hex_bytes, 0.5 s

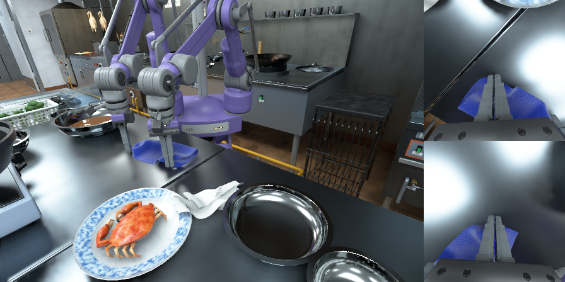R -307 367 679, 0 100 0, -20 0 98, 2. L -143 358 565, 0 100 0, -99 0 -15, 2. Camera 1181, -2 46 89, 100 5 0

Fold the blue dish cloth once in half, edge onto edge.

8007E97F57F77F8818FE67FD808805800800800FFF
